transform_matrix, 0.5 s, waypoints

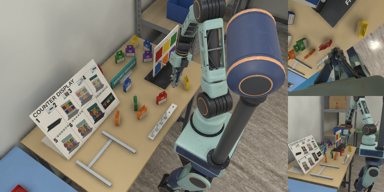R 291 -200 952, -4 25 -97, -53 -82 -19, 6. Base. Camera -75 672 2018, 34 -52 -79, -84 -55 0
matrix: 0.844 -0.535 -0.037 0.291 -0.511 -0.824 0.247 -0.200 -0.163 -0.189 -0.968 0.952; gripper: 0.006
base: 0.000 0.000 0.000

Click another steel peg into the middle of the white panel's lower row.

matrix: 0.753 -0.410 0.514 0.354 -0.620 -0.704 0.346 -0.311 0.220 -0.579 -0.785 0.989; gripper: 0.000
